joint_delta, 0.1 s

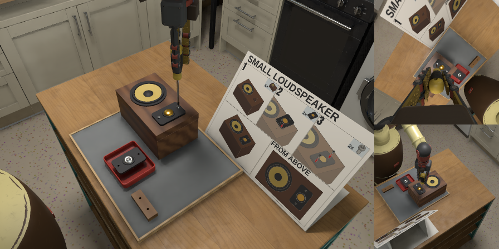R joints 15 13 20 77 0 70 49, 625 -158 306, 0 0 -100, -90 -44 0, 31. Torso joints 255. Camera 120 -608 803, 52 43 -74, 64 -77 0

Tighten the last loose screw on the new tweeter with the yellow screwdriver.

R497504499496500503202491
